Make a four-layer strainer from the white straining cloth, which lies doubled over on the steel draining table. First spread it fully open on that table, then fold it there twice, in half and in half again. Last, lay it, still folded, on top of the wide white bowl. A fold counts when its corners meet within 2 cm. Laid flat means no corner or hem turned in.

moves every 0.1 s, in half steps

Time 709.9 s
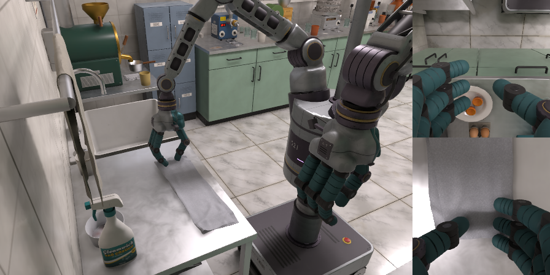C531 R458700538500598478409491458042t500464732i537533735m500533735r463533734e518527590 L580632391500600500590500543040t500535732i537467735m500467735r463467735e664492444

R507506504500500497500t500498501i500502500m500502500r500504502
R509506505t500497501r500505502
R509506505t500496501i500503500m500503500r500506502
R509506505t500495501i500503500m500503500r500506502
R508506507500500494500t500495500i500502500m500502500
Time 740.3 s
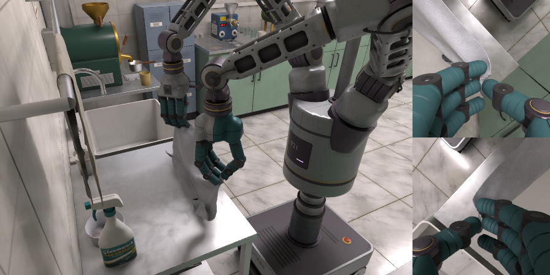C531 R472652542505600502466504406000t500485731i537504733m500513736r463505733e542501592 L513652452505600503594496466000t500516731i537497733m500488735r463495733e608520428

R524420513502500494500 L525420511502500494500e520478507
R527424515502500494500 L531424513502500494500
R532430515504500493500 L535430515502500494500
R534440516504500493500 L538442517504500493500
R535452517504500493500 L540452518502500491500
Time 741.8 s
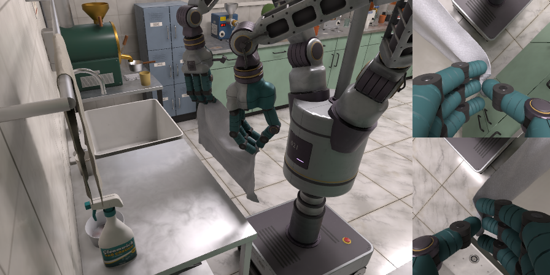C531 R501633556518598508467514407000t500485731i537504733m500513736r463505733e562488607 L543633465518598508593486465000t500516731i537497733m500488735r463495733e629503435

R516552506503500497500 L515552507
R513562506501500498500 L513562506501500498500
R509572505e465518470 L510574504
R507574504 L507574504
R506546502 L504548501
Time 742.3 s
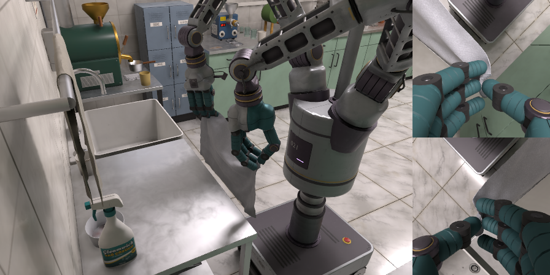C531 R503651557520598509468516407000t500485731i537504733m500513736r463505733e554492601 L545651466520598509592484465000t500516731i537497733m500488735r463495733e622509431

R504514501
hold
hold
R502496501
hold
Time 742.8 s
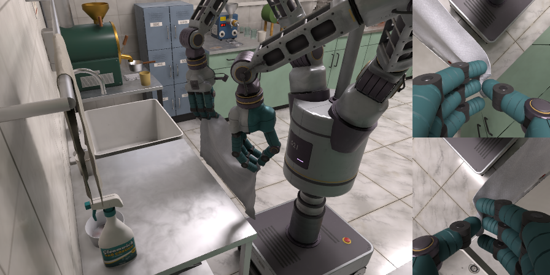C531 R504651557519598509467515407000t500485731i537504733m500513736r463505733e554492601 L546652466519598509593485465000t500516731i537497733m500488735r463495733e622509430

R497498500
R497498500 L500500500
R498498499
L502498501
hold
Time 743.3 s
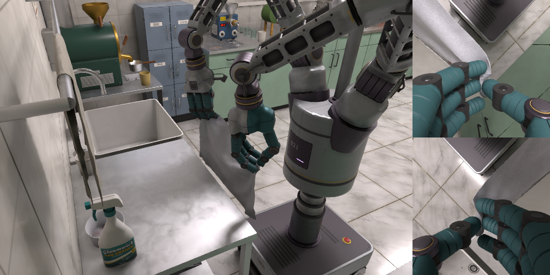C531 R503652556519598509467515407000t500485731i537504733m500513736r463505733e553492600 L545652466519598509593485465000t500516731i537497733m500488735r463495733e622510430

hold
hold
hold
hold
hold
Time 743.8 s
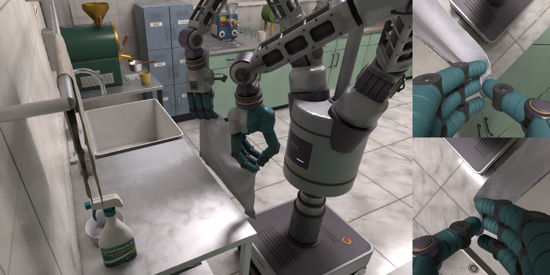C531 R503652556519598509467515407000t500485731i537504733m500513736r463505733e553492600 L545652466519598509593485465000t500516731i537497733m500488735r463495733e622510430

hold
hold
hold
hold
hold
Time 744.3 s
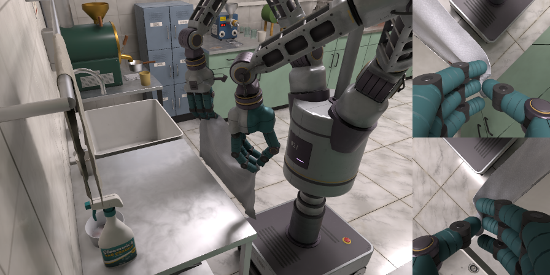C531 R503652556519598509467515407000t500485731i537504733m500513736r463505733e553492600 L545652466519598509593485465000t500516731i537497733m500488735r463495733e622510430

hold
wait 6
R499520502 L498520499
R493544499 L494544495
R485556495 L487554491e463544476
R478548492 L479548487
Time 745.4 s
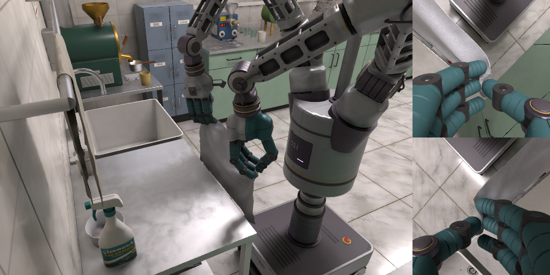C531 R501659556519598509467515407000t500485731i537504733m500513736r463505733e548496597 L543660465519598509592485465000t500516731i537497733m500488735r463495733e617515427

R475538489 L478540486
R471534488 L473534485
R462530483 L462528483
R452528476 L450526478
R443526471 L443526471
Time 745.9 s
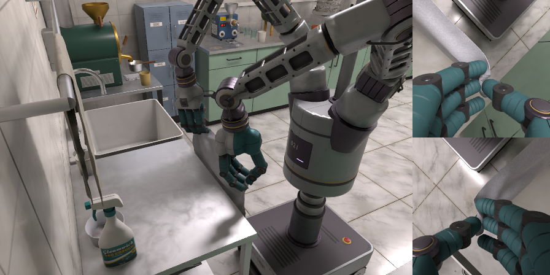C531 R491669551520598509467515407000t500485731i537504733m500513736r463505733e537504590 L534670460520598509592485465000t500516731i537497733m500488735r463495733e608524424

R437524469 L437524469
R437518472 L437518469e456550493
R439514473 L440514472e458548493
R441512473 L441512473
R441512470498500506500 L441510473496500505500
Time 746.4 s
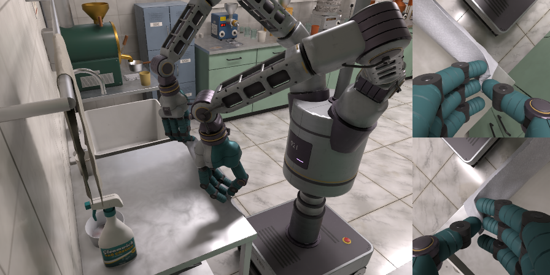C531 R474675544520597509468516407000t500485731i537504733m500513736r463505733e527516583 L517675452520597510592484465000t500516731i537497733m500488735r463495733e597536423

R441512473 L441510470
R441508473498500506500 L443508471498500506500
R443506474498500506500 L444506473496500507500
R446506474496500507500 L446504474
R450504475 L449502477495500506500e469534508
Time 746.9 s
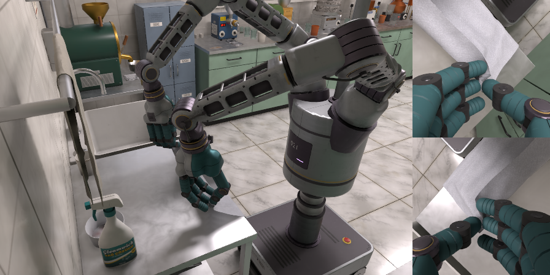C531 R458678536518598508467514407000t500485731i537504733m500513736r463505733e520526577 L501678445518598509593486465000t500516731i537497733m500488735r463495733e587545425

R453502478498500506500 L452502476496500507500
R454500476499500507500 L453502478496500507500
R455500479499500507500 L455500479
R457500479496500507500 L456498480496500505500
R458502482 L457500479496500507500
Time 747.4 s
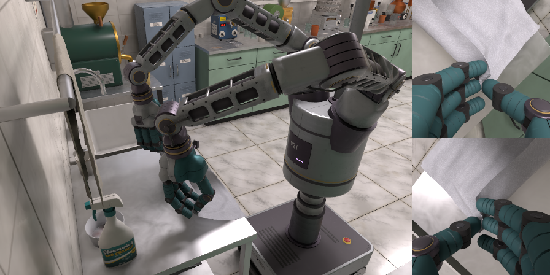C531 R446679530515599507467511406000t500485731i537504733m500513736r463505733e516534573 L488680439515599507593488466000t500516731i537497733m500488735r463495733e580552427

R460500482498500506500 L460500482496500507500
R462500483498500506500 L462498483496500507500
R463498481496500507500 L463498484495500506500
R468498485496500507500 L468496482495500506500
R481496491 L481496491
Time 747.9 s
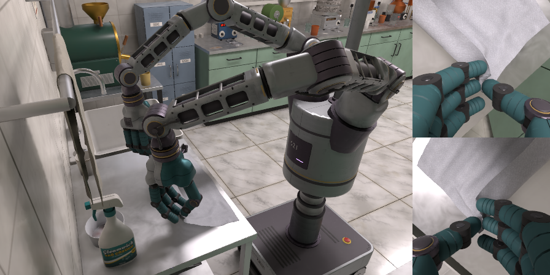C531 R435680525511599505466508406000t500486731i537504733m500513736r463505733e513541570 L478680434511599505594491466000t500516731i537497733m500488735r463495733e575557430

hold
R503496500
hold
L503496500500500503500
hold
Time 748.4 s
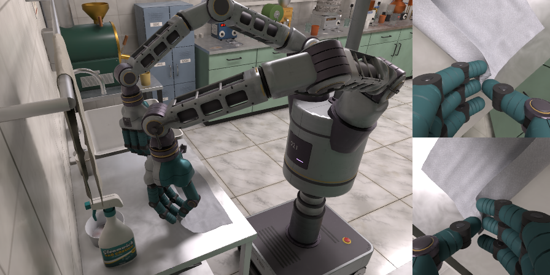C531 R434680525510599504466507406000t500486731i537504733m500513736r463505733e513541570 L477680433510599504594492466000t500516731i537497733m500488735r463495733e575556430

hold
R504496501
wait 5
R503496503
hold
hold
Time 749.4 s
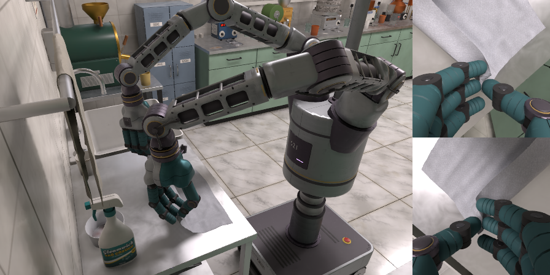C531 R434680525510599504466507406000t500486731i537504733m500513736r463505733e513540570 L477680433509599505594493466000t500516731i537497733m500488735r463495733e576556430

hold
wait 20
R519490509500500503500 L518490510499500502500e507500492
R535486517 L534486519
R544482522499500504500 L544484525499500504500
R544484522497500503500 L544486522499500504500
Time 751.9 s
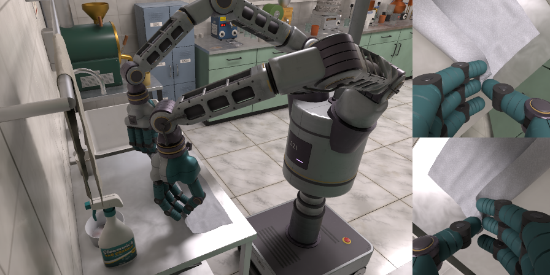C531 R440678527508600504466506406000t500486731i537504733m500513736r463505733e517533573 L482679436508600503594494466000t500516731i537497733m500488735r463495733e581551428

R544492522497500503500 L544492522500500503500
R543498521 L544498522499500502500
R545502521499500502500 L547504522499500502500
R548506521499500502500 L548508524500500503500
R548512521499500502500 L545510521e520494486
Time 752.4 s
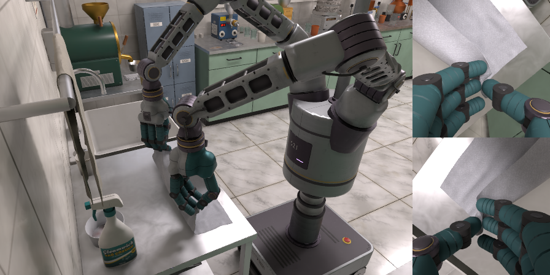C531 R451679533504600502466503406000t500486731i537504733m500513736r463505733e523522578 L493680442504600501594497466000t500516731i537497733m500488735r463495733e589541426

R542514518499500502500 L541512520502500501500
R535516517499500502500 L534516516502500501500
R529516515499500502500 L529518515499500502500
R526518512499500502500 L527518515
R525518511499500502500 L522518514500500503500
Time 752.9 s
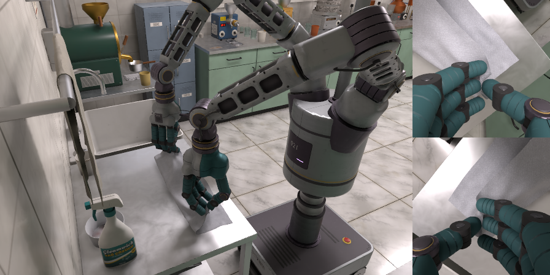C531 R460684537501600501466501406000t500486731i537504733m500513736r463505733e525518581 L502685446502600500594499466000t500516731i537497733m500488735r463495733e593538424

R521520510499500502500 L522520508500500503500
R516520506499500502500 L518520507
R510512504 L509512505
L503504503500500500500
R502496501 L502496501
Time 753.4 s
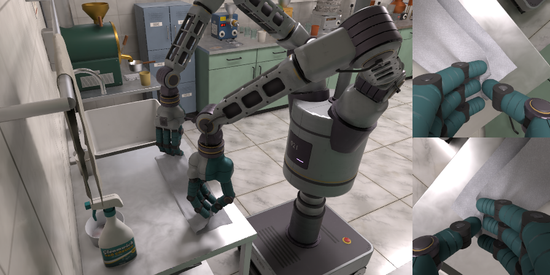C531 R463689538500600500466500406000t500486731i537504733m500513736r463505733e525518581 L505689448500600500594500466000t500516731i537497733m500488735r463495733e594538424

hold
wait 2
L503496500
L504496501
hold
hold
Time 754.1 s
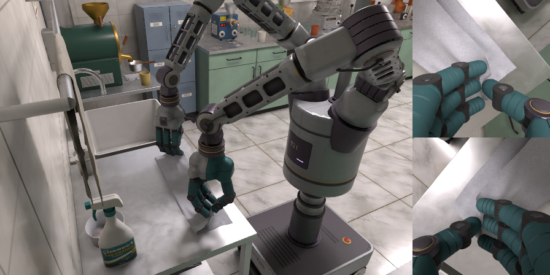C531 R463689538501600500466500406000t500486731i537504733m500513736r463505733e525518581 L505689448500600500594500466000t500516731i537497733m500488735r463495733e594537424

L502496501
hold
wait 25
R511506509 L519504503
R517514517502500501500 L534514506
R518518519 L539518507498500499500
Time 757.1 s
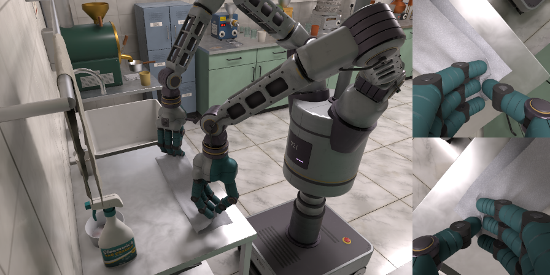C531 R465691540500600501466501406000t500486731i537504733m500514736r463505733e525518581 L509691449500600500594500466000t500516731i537497733m500488735r463495733e595536424

R517516514 L530516508e501512493
R511516509 L517514504e497518492
R506516505501498498500 L509516502501500498500
R501514498 L502514501
R501512496 L497514503
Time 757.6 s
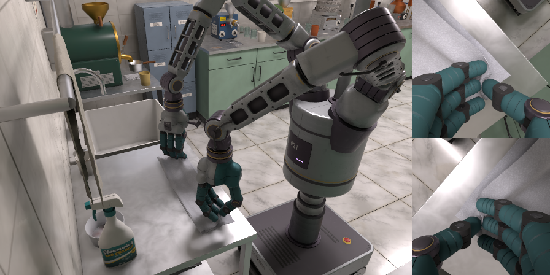C531 R466696541501600501466501406000t500486731i537504733m500514736r463505733e524521580 L512696449501600500594499466000t500516731i537497733m500488735r463495733e595538423

R500512494 L495512503
R498510493 L495512503
R499512492 L493512505
R499510492 L493510505
R498508493 L495508503
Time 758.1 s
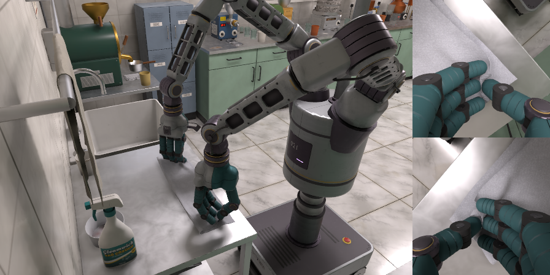C531 R466700539501600501466501406000t500486731i537504733m500514736r463505733e522524578 L510700450502600500594499466000t500516731i537497733m500488735r463495733e592542423

R498506496 L497506503
R501508498 L500506503
R503508500 L500506503
R503508503 L503506500
R505508504 L506506500
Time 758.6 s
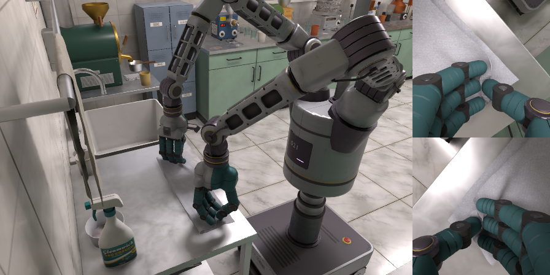C531 R465701539500600501466501406000t500486731i537504733m500514736r463505733e521525577 L510701450501600500594499466000t500515731i537497733m500488735r463495733e591543423

R505508507t500499499i500508501m500498498r500508501 L507506498t500500499i500492501m500500499r500492501
R506508508t500484500i500523502m500514499r500519501 L510506498t500515501i500476502m500485500r500481502
R506508511t500475501i500533502m500522499r500528502 L510506498t500525501i500468502m500484499r500472502
R506504511t500473501i500526501m500526500r500520501 L510504498t500527502i500474501m500480500r500480501
R506502508t500476502i500522501m500524501r500523501 L508502499t500522501i500476500m500476500r500477500
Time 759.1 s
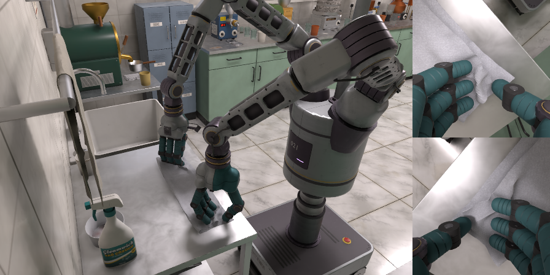C531 R466701540500600501466501406041t500464731i537532734m500533733r463529734e521524578 L511701450501600500594499466036t500536731i537470733m500471733r463472734e592542423

R505504507t500482501i500516501m500518501r500519501 L508502499i500481501m500478501r500480501
R503504505t500490501i500512501m500513501r500517501 L508504499t500508501i500485501m500482501r500482501
R505504507t500497500i500506501m500507501r500506501 L508502499t500505500i500490501
R505504507t500507499i500497500m500497500r500495500 L508504499t500499500i500494501
R505504507t500502500i500499501m500500501r500499501 L507504498t500496500i500498501m500498501r500497501
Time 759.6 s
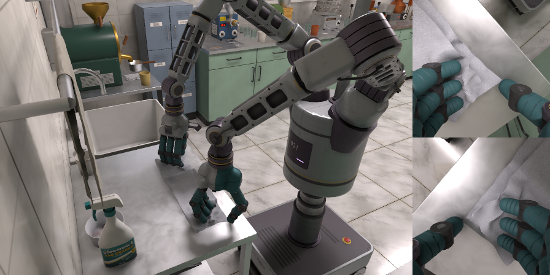C531 R466701541500600500466500406061t500455732i537542734m500544734r463541734e521524579 L512701449500600500594500466065t500546732i537454734m500452734r463454734e593541422

R506504508t500505500i500496501m500496501r500496501 L508504499i500500501m500501501r500500501
R505504510m500496501 L510504498i500502501m500503501r500502501
R506504511t500503500r500498500 L510504498i500504501m500505501r500504500
R506504511i500499500m500499500 L513504498i500505501m500506501r500505500
R508504509t500506498i500497499m500498499r500496499 L511504499i500505501m500506500r500505500
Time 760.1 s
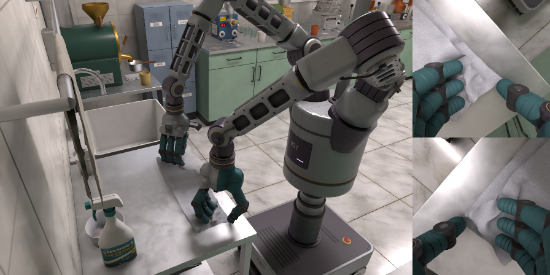C531 R467701543500600500466500406054t500458732i537539734m500540734r463539734e522523580 L514701449500600500594500466057t500542732i537457735m500457735r463457735e595540422

R508504509t500501500i500499500m500498500r500500501 L511504499i500505500m500506500r500505500
R505504510r500501500 L510504498t500499500i500502500m500502500r500501500
R505504510t500498501i500501501r500502501 L510504498t500494499i500503499m500502499r500502499
L507504498t500491498i500504499m500503499r500503499
Rr500501501 Lt500493498i500503499
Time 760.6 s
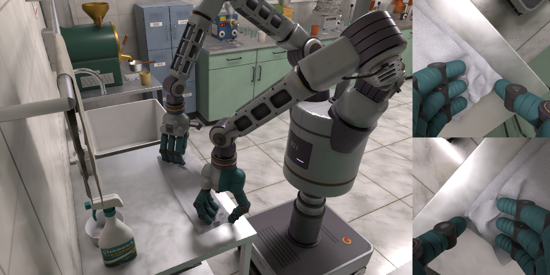C531 R467701544500600500466500406051t500459732i537539734m500539734r463539734e522523581 L515701448500600500594500466046t500536731i537462734m500462734r463462734e595540421

Rm500500501 Lt500497499
hold
Ri500501501r500501500 Lt500501501i500500501r500500501
Lt500502501i500499501m500500501r500499501
R505502504 L504500501m500499501
R505488504 L504486501m500500501
R503474503 L503472500
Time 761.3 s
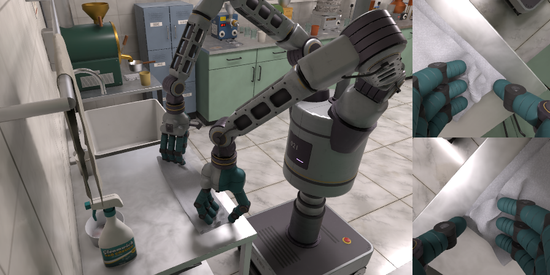C531 R468700545500600500466500406052t500459732i537540735m500539735r463539734e522522581 L515700448501600500594499466045t500536731i537462734m500462735r463462734e596539422

R503464500 L502462501t500506501i500499500m500499500r500499500
R503462500t500503500i500496499m500496499r500497500 L503462503t500499501i500502500m500503500r500503500
R503470500t500508500i500490499m500494499r500492500 L502472501t500497501i500508500m500505500r500508500e504498498
R503480500t500510500i500494499r500489500 L500480500i500510500r500510500e501504496
R503486497500498500500t500505500i500495500m500495500r500495500 L499486502t500495500i500505500m500505500r500505500
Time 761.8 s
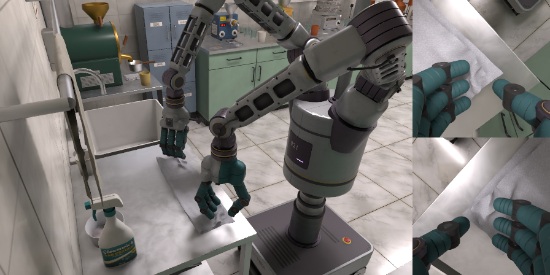C531 R468693544500600501466501406039t500466732i537533734m500534734r463531735e525518583 L515693448501600500594499466039t500535732i537470734m500467735r463470734e598535422

R505486494500494500500t500505500i500495500m500496500r500495500 L493486505t500495500i500504500m500505500r500504500
R507486492500490500500m500496500 L490486505500498500500t500499500i500500501m500501500r500500501
R509488489500488500500t500501500i500500499m500501500r500499500 L486488507t500497499i500502500m500501500r500502500
R510490488500484500500t500504499i500499500m500498500r500498500 L483490507500498500500t500499500m500502500
R512492484500482500500t500501500m500501500r500499500 L482492508500498500500t500497499i500502499r500502499
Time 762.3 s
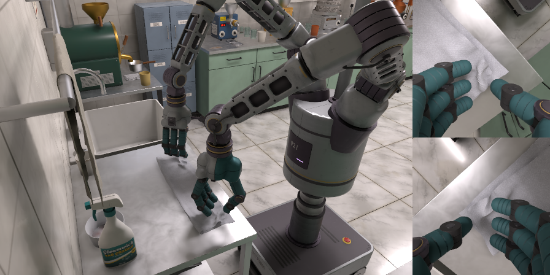C531 R469690541500600501477501403032t500470731i537529734m500530734r463528735e527516583 L512690450501600500595499467032t500531732i537472735m500470735r463472735e597535423

R513494482500480500500t500504499i500497500m500498500r500498500 L482494508500496500500t500494498i500503499m500503499r500503499
R513494482500482500500t500506498i500496499m500496499r500497499 L482494508t500500501i500501500m500501500r500501500
R509496489500488500500t500499500i500499500m500498500r500501500 L489496506499498502500t500501501
Rt500497501r500501500
L502498501i500499500r500499500
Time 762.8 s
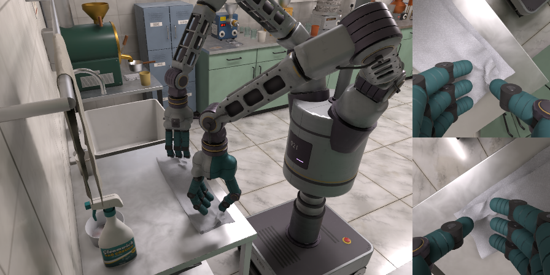C531 R471690538500600501488501401029t500471731i537527734m500528734r463527734e527516582 L508690451501600499595499469029t500530732i537473734m500472735r463473734e594536425

Lt500501500
R500500500i500501500 L502500501
R500512500 L502512501
R499526502 L501526498
R497534500 L501534498
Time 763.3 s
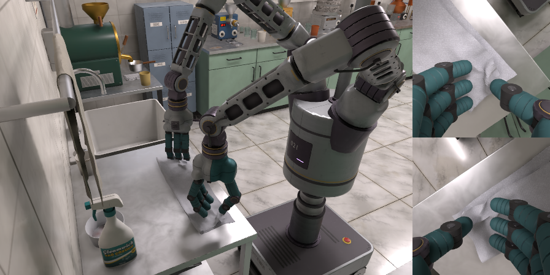C531 R471694538500600501488501401030t500470732i537528734m500528734r463527734e525518581 L508694451501600500595499469030t500530732i537472734m500472735r463472734e593538425

R497530500 L501530498
R502524501 L502522501
R502518501 L503518503
R502514501 L502514501e494522492
R502514501 L503512500e494522492
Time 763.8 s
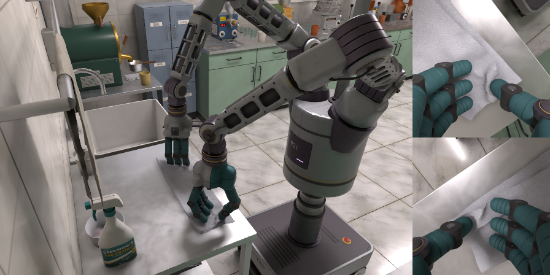C531 R470701538500600501488501401030t500470732i537528734m500528734r463527734e522523579 L508701451501600499595499469030t500530732i537472734m500472735r463472734e590542424

R502510501 L501510498e494516495
R502506501 L502506501
hold
Ri500501501m500500501r500501501
R503506503 L506506500
R502506504t500497501i500503501m500502501r500504501 Lt500503500i500497500m500498500r500498500
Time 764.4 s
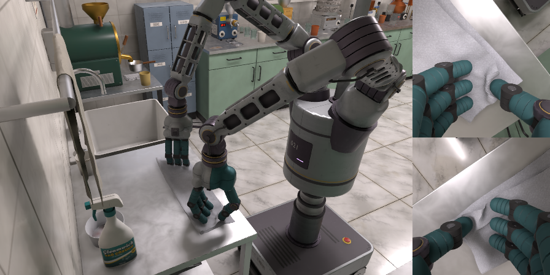C531 R470701538500600501488501401029t500470731i537527734m500528734r463527734e522523579 L508701451501600499595499469030t500530732i537472734m500472734r463472734e590543424

R502506507t500496501 L508506499t500504501i500497501m500497501r500497501
R503506508t500495501i500505501m500504501r500506501 L510506498t500506501i500496501m500496500r500496500
R503506508t500493501i500506501m500505501r500506501 L511506499t500508501i500494501m500494500r500494500
R503506508t500493501 L511506499m500495500r500495500
R503506508t500491501i500507501m500507500r500507500 L510506498t500510501i500492501m500493501r500493501
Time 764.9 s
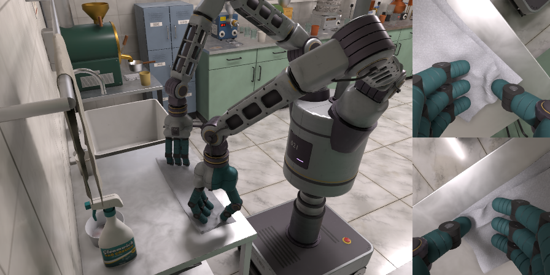C531 R470701539500600500488500401036t500467732i537531735m500531735r463532735e522523580 L509701450500600500595499469038t500533731i537468734m500467734r463467734e591542423

R503506508t500492501 L510506498t500510502i500493501m500494501
R503506508t500490501i500508501m500508500r500508500 L510506498t500512502i500491501m500492501r500493501
R503506508t500490501i500508501m500507500r500507500 L510506498t500511501i500491501m500493501r500493500
Rt500489500i500509500m500507500r500507500 L508506499500500500500t500512501i500490501m500491501r500492500
R505506507t500489501i500510501m500507501r500507501 L508506499t500511501i500491501m500492500r500493500
